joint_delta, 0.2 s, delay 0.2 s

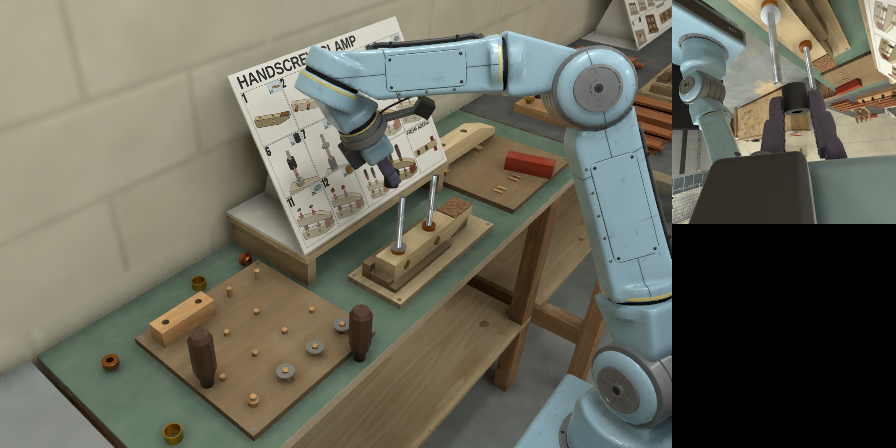R joints 22 26 58 84 -90 143 -81, 474 57 198, -25 -43 -86, 87 -50 0, 22. Torso joints 300. Base. Camera 15 722 665, 54 -62 -57, -76 -65 0

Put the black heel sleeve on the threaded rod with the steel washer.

R533481529550538462545478 B500500500
